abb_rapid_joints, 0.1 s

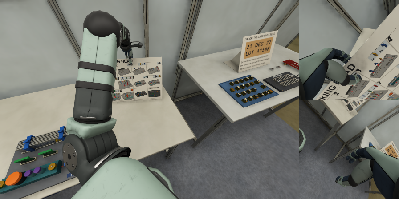R joints 149 36 -66 97 -69 -42 -80, 322 -484 183, 0 0 -100, 57 82 0, 51, tips 12 8 104, 20 71 105, 5 71 105, -8 34 56. L joints 138 21 -38 71 -12 -37 15, 523 560 244, -14 -14 -98, -69 -70 19, 39, tips 13 -13 105, 20 -65 106, 5 -65 105, -9 -34 56. Torso joints 777. Base. Head 40 52. Camera 112 48 654, 47 40 -78, 64 -76 0
T_ROB_R: MoveAbsJ [148.8,35.9,-66.4,96.7,-68.9,-41.9,-80.3], vmax, fine, tool0;
T_ROB_R: g_MoveTo 50.6;
T_ROB_R: Set_thumb [12.3,7.6,104.4];
T_ROB_R: Set_index [20.1,70.8,105.3];
T_ROB_R: Set_middle [5.0,70.9,105.3];
T_ROB_R: Set_ring [-8.2,33.9,55.6];
T_ROB_L: MoveAbsJ [137.6,21.4,-38.4,71.0,-11.7,-36.8,15.4], vmax, fine, tool0;
T_ROB_L: g_MoveTo 38.9;
T_ROB_L: Set_thumb [12.9,-13.5,104.5];
T_ROB_L: Set_index [19.8,-65.4,105.5];
T_ROB_L: Set_middle [5.0,-64.7,105.2];
T_ROB_L: Set_ring [-8.6,-34.1,55.7];
Set_torso [776.9];
Set_base [0.0,0.0,0.0];
Set_head [40.1,51.6];

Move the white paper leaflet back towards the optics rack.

T_ROB_R: g_MoveTo 51.1;
T_ROB_R: Set_thumb [12.4,6.8,104.5];
T_ROB_R: Set_index [20.2,70.9,105.3];
T_ROB_R: Set_middle [5.0,71.1,105.3];
T_ROB_R: Set_ring [-8.2,33.8,55.7];
T_ROB_L: g_MoveTo 30.8;
T_ROB_L: Set_thumb [12.9,-17.5,104.5];
T_ROB_L: Set_index [19.8,-60.3,105.5];
T_ROB_L: Set_middle [5.0,-59.6,105.2];
T_ROB_L: Set_ring [-8.6,-34.4,55.3];
Set_base [-0.1,0.1,0.0];
